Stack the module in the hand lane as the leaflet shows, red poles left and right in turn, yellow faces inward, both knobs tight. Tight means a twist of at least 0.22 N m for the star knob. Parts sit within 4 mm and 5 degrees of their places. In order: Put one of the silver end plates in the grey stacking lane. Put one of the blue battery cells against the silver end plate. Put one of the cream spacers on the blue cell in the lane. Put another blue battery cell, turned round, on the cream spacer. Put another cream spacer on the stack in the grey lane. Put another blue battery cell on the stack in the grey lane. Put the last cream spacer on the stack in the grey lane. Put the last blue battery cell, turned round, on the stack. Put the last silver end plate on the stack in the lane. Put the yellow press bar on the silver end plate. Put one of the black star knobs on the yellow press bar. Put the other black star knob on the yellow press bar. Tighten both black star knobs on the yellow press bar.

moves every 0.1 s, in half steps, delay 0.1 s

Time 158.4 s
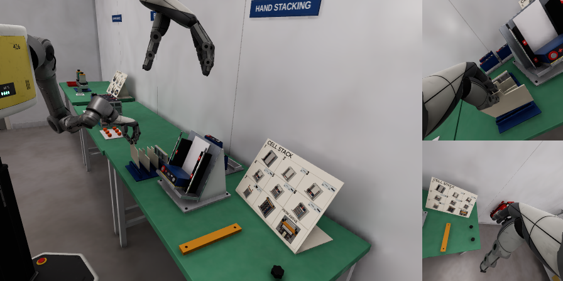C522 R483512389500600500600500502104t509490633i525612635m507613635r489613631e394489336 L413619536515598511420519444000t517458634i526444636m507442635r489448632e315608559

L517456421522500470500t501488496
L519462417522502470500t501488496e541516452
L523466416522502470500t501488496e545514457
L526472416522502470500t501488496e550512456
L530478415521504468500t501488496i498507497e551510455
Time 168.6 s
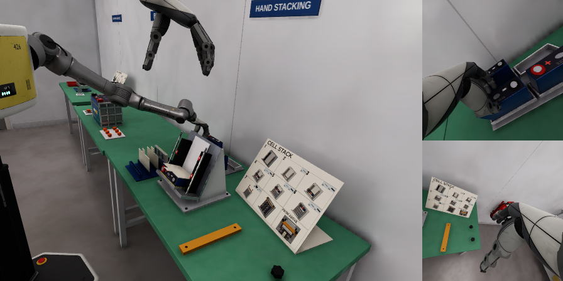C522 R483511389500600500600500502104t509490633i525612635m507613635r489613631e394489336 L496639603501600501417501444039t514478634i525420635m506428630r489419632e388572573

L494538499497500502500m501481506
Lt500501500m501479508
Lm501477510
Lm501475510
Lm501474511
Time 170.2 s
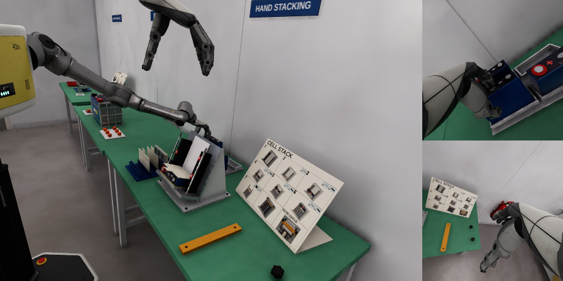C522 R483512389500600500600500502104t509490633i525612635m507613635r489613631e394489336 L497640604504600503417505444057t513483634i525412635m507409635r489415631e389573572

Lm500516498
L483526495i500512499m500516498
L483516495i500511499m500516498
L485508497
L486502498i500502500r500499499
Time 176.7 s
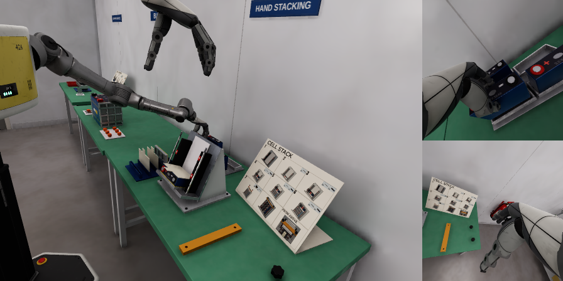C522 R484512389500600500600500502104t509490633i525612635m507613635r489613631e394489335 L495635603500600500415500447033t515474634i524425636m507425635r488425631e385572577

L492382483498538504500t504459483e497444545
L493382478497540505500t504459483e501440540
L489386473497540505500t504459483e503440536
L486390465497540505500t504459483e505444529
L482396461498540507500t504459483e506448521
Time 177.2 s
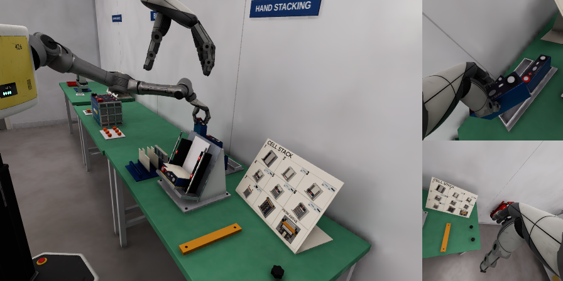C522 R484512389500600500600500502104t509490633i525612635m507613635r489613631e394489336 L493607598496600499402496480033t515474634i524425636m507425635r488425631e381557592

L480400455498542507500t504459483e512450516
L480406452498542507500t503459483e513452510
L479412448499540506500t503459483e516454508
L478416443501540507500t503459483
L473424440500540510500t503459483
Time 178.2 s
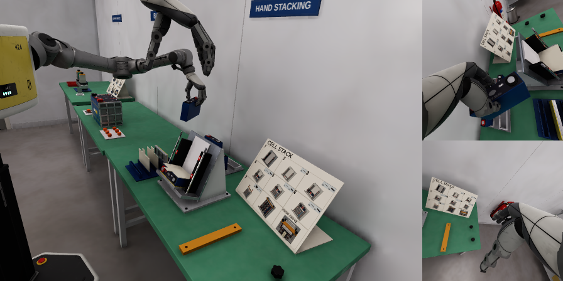C522 R483512389500600500600500502104t509490633i525612635m507613635r489613631e394489336 L482574573485599508412483545033t515474634i524425636m507425635r488425631e384540596

L470460422505540509500t503459483
L468464421505538509500t503459483
L468470421506538508500t503459483
L467476419509540508500t503459483
L466482417509540508500t502459483
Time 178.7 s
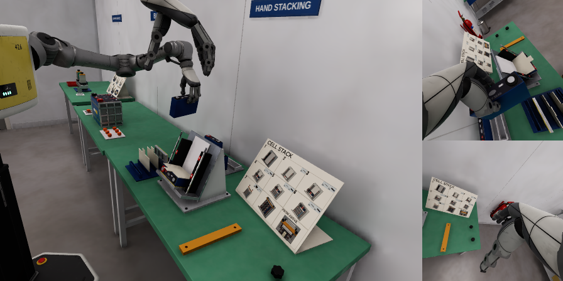C522 R483512389500600500600500502104t509490633i525612635m507613635r489613631e394489336 L475567555483597519434475570033t515474634i524425636m507425635r488425631e389537593

L468486416509538508500t502459483
L468492416509538508500t502459483
L468498416511538507500t502459483
L466504417511538504500t502459483
L464510419511538504500t502460483
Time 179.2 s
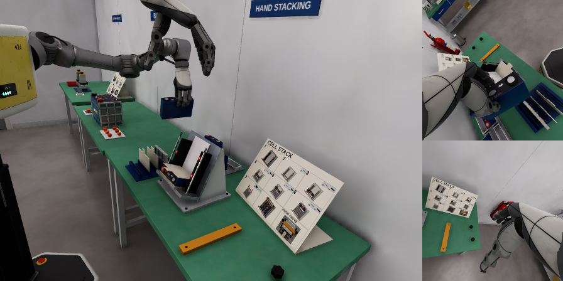C522 R483512389500600500600500502104t509490633i525612635m507613635r489613631e394489336 L467566535486593533462464586033t515474634i524425636m507425635r488425631e397537585

L464514422512538506500t502460483
L467518422514538505500t502460483e535500454
L468522423514538502500t502460483e534488459
L468528426514538502500t502460483e532486460
L467532429516536500500t502460483
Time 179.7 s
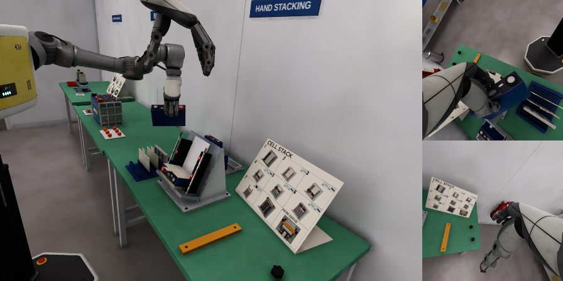C522 R483512389500600500600500502104t509490633i525612635m507613635r489613631e394489336 L460572516497589546494454588033t515474634i524425636m507425635r488425631e405537576

L470536432514536499500t502460483
L471540437514536499500t502460483
L472542441515538496500t501460483
L474544444516538495500t501460483e523510449
L477546447516536495500t501460483m499513495e524494453
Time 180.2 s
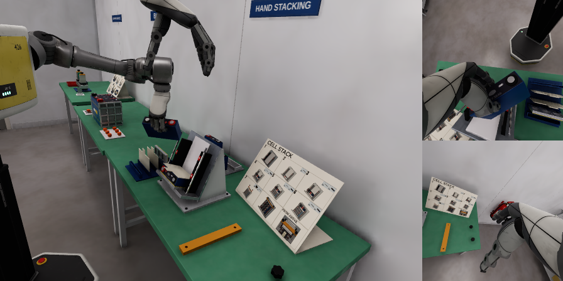C522 R483512389500600500600500502104t509490633i525612635m507613635r489613631e394489336 L454584500514582556521442579033t515474634i524425636m507425635r488425631e411541564

L479548453517536492500t501460483e521498453
L481550459515536490500t501460483e515510455
L483550465515536490500t501460483e511520459
L488550471515534490500t501460483e508522461
L491546479516534488500t501460483e505520468
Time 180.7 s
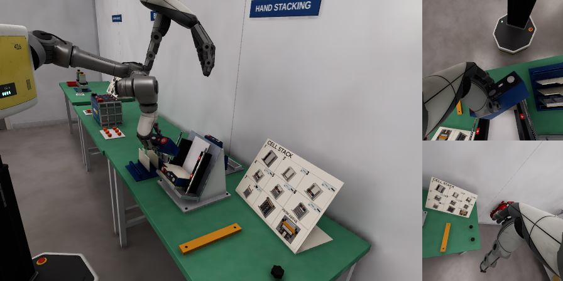C522 R483512389500600500600500502104t509490633i525612635m507613635r489613631e394489336 L451598488538572558540430560033t515473634i524425636m506424635r488425631e415543554

L496544485516536485500t501460483e503516475
L499538493513534485500t501460483
L504528502512530486500t500460483
L506518508510524487500t500460483
L506508511509518488500t500460483
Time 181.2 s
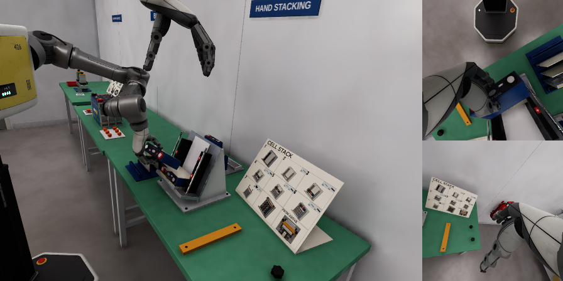C522 R483512389500600500600500502104t509490633i525612635m507613635r489613631e394489336 L452609484562560552546420538033t515473634i524425636m506424635r488425631e416547549

L502502509505512493500t500460483
L498496504502504496500t500460483
Lt500460483
Lt500460483
Lt500460483
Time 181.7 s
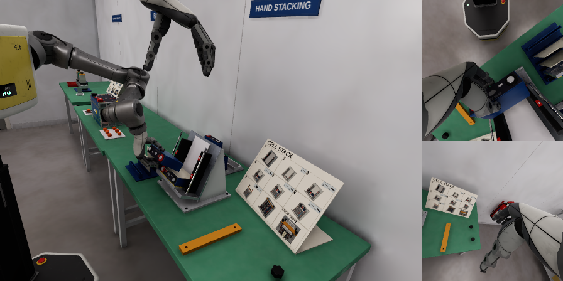C522 R483512389500600500600500502104t509490633i525612635m507613635r489613631e394489336 L454611485569555548545416531033t515473634i524425636m506424635r488425631e415547549

L496492501503500498500t500460483
L497496502t499460484m500513496
L501508504509500493500t499460484
L505524506515500490500t499460483
L508536507517500486500t499460483
L509538508513500485500t499460483
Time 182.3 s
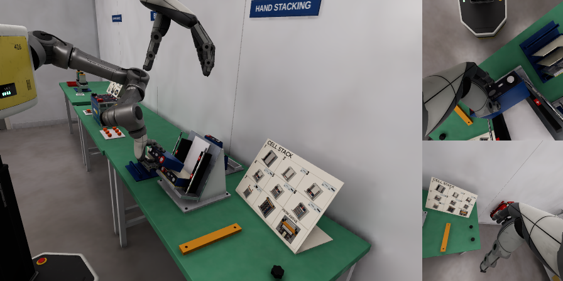C522 R483512389500600500600500502104t509490633i525612635m507613635r489613631e394489336 L455614486570550551543413526033t515473634i524425636m506424635r488425631e416549547

L509532511509500485500t499460483
L506524511507500489500t499460483
L505518509505500493500t499461484
L503516508503500495500t498461484
L502508506t498461484
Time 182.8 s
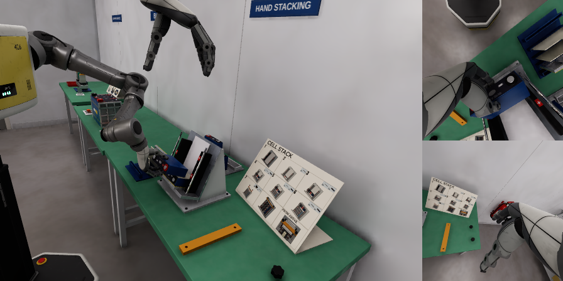C522 R483512389500600500600500502104t509490633i525612635m507613635r489613631e394489336 L458623488574540554535408520033t515473634i524424636m506424635r488425631e415554543

Lt498460483
L496498501t498460483
Lt498460483
L497494502502500499500t498460483
Lt498460483i499527490
Lt498460483
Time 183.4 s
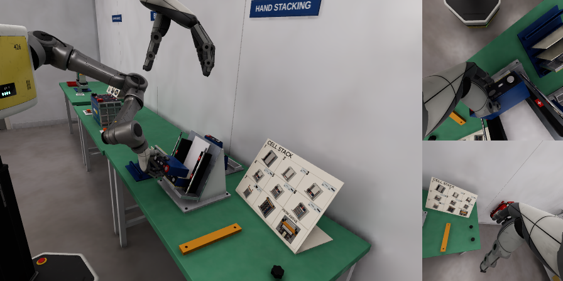C522 R483512389500600500600500502104t509490633i525612635m507613635r489613631e394489336 L459624489574538555533408519033t515474634i524425636m506425635r488425631e414554543

Lt498460484
Lt498460484i496526491
L496494501502500499500t498460484i496526491
Lt498460484
Lt498460484
Lt499462485i497525491m500512496
L497498502500500500500t498481495i499513497m500506498r500503499
Lt500501500i501500500m500501500r500500501
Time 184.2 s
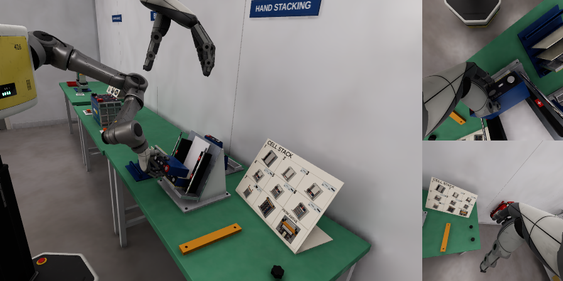C522 R483512389500600500600500502104t509490633i525612635m507613635r489613631e394489336 L459624489574538555533408520033t515474634i525425636m506425635r488425631e414554544

Li500499500m500499500r500499500
Li500499500r500499500
Lt500500499m500499500r500499499
Lt500501500i500499500m500499500r500498500
Lt499505500i500496500m500495500r500495500
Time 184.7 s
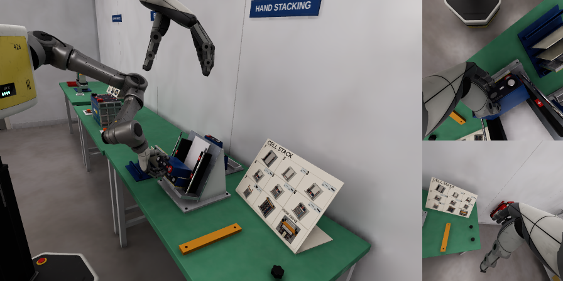C522 R483512389500600500600500502104t509490633i525612635m507613635r489613631e394489336 L459624489574538555533408520038t514476634i525422636m506422636r488423631e414554544

Lt499507500i500492499m500492499r500492500
Lt499505500i499494499m500494499r500494500
Li499498500m500498500r500498500
Lm500501500
Lt500499500
L488494494i500501500m500501500
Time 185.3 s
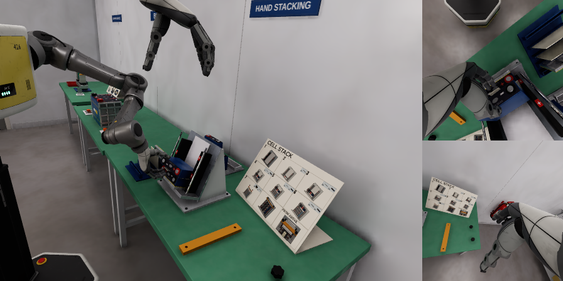C522 R483512389500600500600500502104t509490633i525612635m507613635r489613631e394489336 L459624489574538555533408520050t513483634i525416636m506416635r488416632e414554544

L472488484
L464484477498494504500
L468482479495484507500
L479484489492468509500
L483486498487450513500
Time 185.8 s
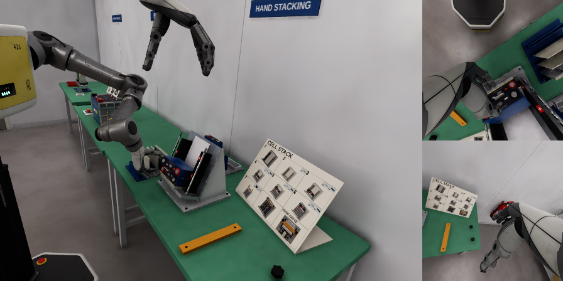C522 R483512389500600500600500502104t509490633i525612635m507613635r489613631e394489336 L452621485566543561534410526049t513482634i525417636m506417635r488416632e415556540

L485490510481440515500
L483492521478436514500
L483492534476434511500
L482494542476434508500
L480494549477436506500
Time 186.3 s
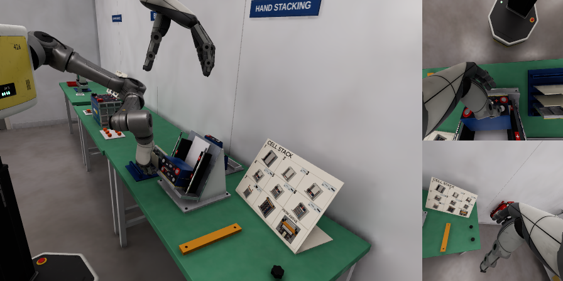C522 R483512389500600500600500502104t509490633i525612635m507613635r489613631e394489336 L447620490526560576523420556049t513482634i525417636m506417635r488416632e412559543

L479496554477436503500
L477498561476436498500
L476498567475434497500
L475498573476434496500
L474500574477436493500
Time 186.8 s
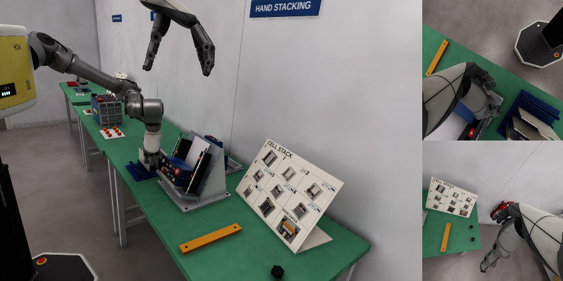C522 R483512389500600500600500502104t509490633i525612635m507613635r489613631e394489336 L440620504484576563484435575049t513482634i525417636m506417635r488416632e401565562

L472502575480436490500
L472502575480436488500
L472502578483434485500
L471502576484434482500
L470502575485436481500
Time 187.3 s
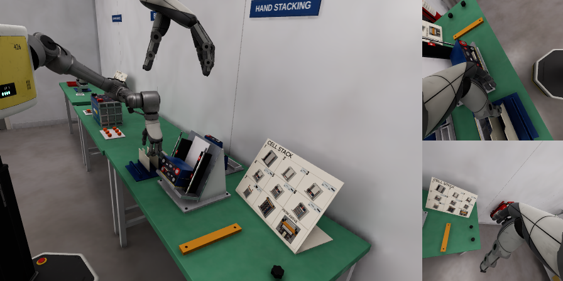C522 R483512389500600500600500502104t509490633i525612635m507613635r489613631e394489336 L433621521465588532437453562049t513482634i525417636m506417635r488416632e379569585

L470504572490436480500
L472506568491436479500
L471506563493434478500
L472508558497436477500
L472510552500436477500
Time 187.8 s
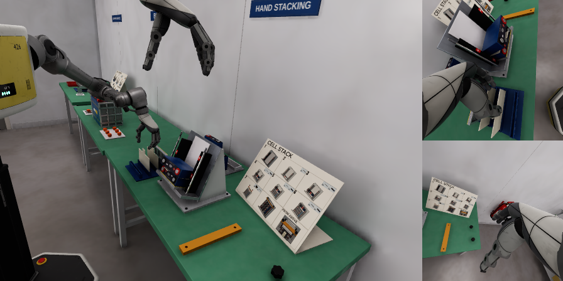C522 R483512389500600500600500502104t509490633i525612635m507613635r489613631e394489336 L427622538472596503406472518049t513482634i525417636m506417635r488416632e352572598

L476510544504436476500
L478512537507434477500
L483514526508438478500
L486516518510442480500
L492514509509454485500
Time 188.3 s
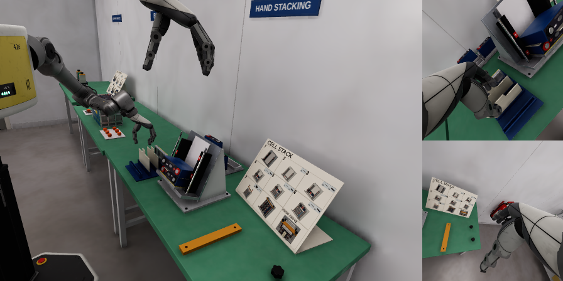C522 R483512389500600500600500502104t509490633i525612635m507613635r489613631e394489336 L422625548495600497409494459049t513482634i525417636m506417635r488416632e330585592

L494512502509466488500
L496508498508478494500
hold
hold
hold
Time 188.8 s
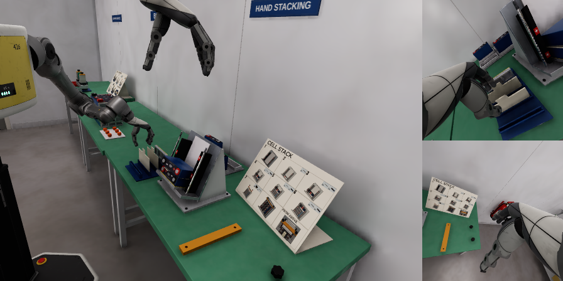C522 R483512389500600500600500502104t509490633i525612635m507613635r489613631e394489336 L422627549501600500418501443049t513482634i525417636m506417635r488416632e329591586

hold
hold
L498500501
hold
L498500501
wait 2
L499498496499500498500i500501500r500501500
L507496479502500496500t501497500i500505500m500504500r500504500
L515492460505500491500t501496500i500506500m500505500r500505500e530518477
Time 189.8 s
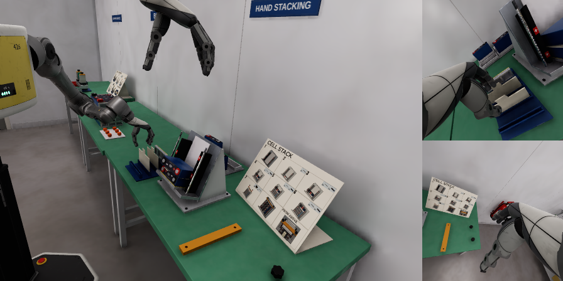C522 R483512389500600500600500502104t509490633i525612635m507613635r489613631e394489336 L422627548501600500417501444048t513482634i525417636m506417635r488417632e330592585

L524490436510502484500t501496500i500506500m500505500r500505500e545528460
L530488418512502480500t501496500i500506500m500505500r500506500e551534445
L534488407514502479500i500506500m500505500r500506500e558538432
L536488403514502479500t500497501i500506500m500505500r500506500e560536425
L536492400514500479500t501497501i500506500m500505500r500506500e562532421
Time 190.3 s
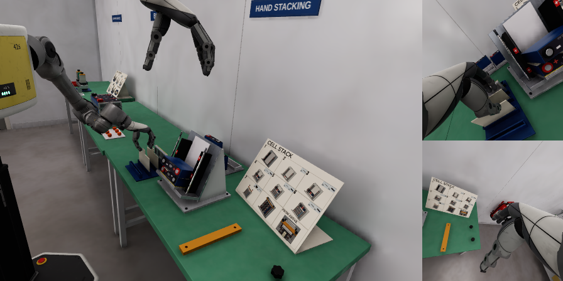C522 R483512389500600500600500502104t509490633i525612635m507613635r489613631e394489336 L431624527517598512419521446032t514476634i525428636m506426635r488427632e343601570

L536492400513500477500t501496500i500506500m500505500r500506500e561526419
L538492402513502477500t501494500i500507500m500505500r500506500e560520420
L540494405512502480500t501494500i500507500m500505500r500506500e560514420
L544496410512500480500t501495500i500506500m500505500r500506500e560508420
L544500420511500481500t501495500m500505500r500505500e555502427
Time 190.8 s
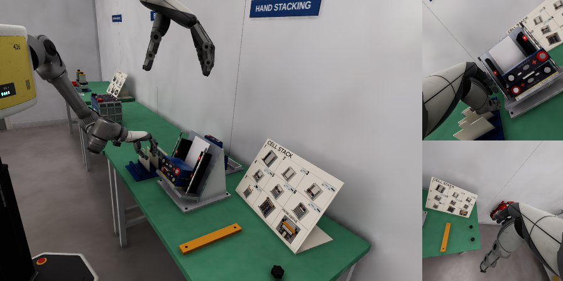C522 R483512389500600500600500502104t509490633i525612635m507613635r489613631e394489336 L442623505533592523424540449017t515469635i525437636m506433635r488435632e355605554

L541504445508500484500t501494500m500505500e544498446
L535506467506500488500m500505500e533496464
L521504488t501495500
L506500498500500497500t500497499i500502499m500501499
Lt501490497i499506498m500502499
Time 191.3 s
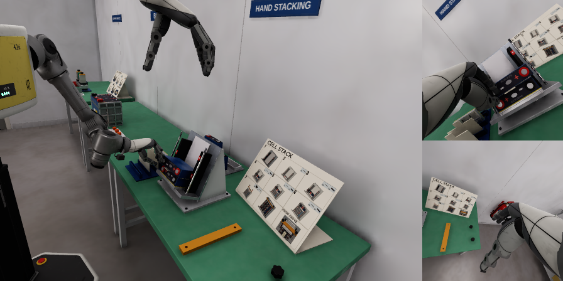C522 R483512389500600500600500502104t509490633i525612635m507613635r489613631e394489336 L451623494542586529429551452005t517461634i525440636m506440635r488439632e365605541

Lt500499500i500500499m501500500
Lt500495499i500502499m500502500
Lt500492497i500504498m500503499
L498500504t501488495i499507497m499504498
L499498506t499504501i500497501m500498500
